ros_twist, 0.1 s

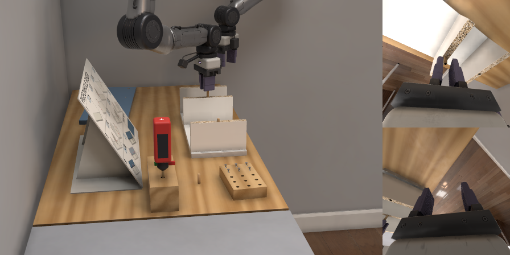R 140 -251 939, 1 0 -100, 3 -100 0, 60. L 15 22 927, 0 0 -100, 92 -40 0, 16. Base. Camera -1131 1452 1477, 61 -71 -36, -76 -65 -1

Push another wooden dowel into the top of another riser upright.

right_twist: {linear: {x: 0.000, y: 0.000, z: 0.000}, angular: {x: 0.00, y: 0.00, z: 0.00}}
right_gripper: {position: 0.060}
left_twist: {linear: {x: 0.001, y: 0.002, z: 0.004}, angular: {x: 0.00, y: 0.00, z: 0.00}}
left_gripper: {position: 0.000}
cmd_vel: {linear: {x: 0.000, y: 0.000}, angular: {z: 0.00}}
